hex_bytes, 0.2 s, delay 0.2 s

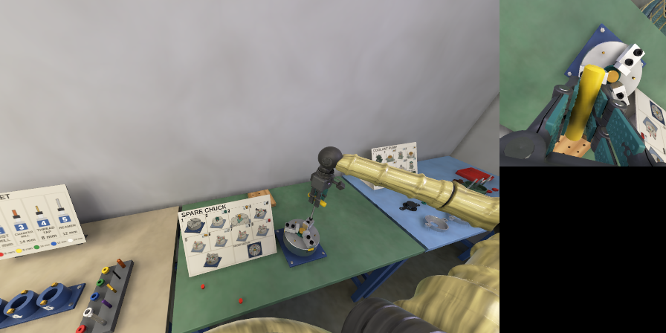R 310 570 553, 0 100 0, -81 -1 -59, 20. Base. Camera 834, 0 57 82, 100 0 0

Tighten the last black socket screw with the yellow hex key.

8017F98058057FFCFCFFF800800800
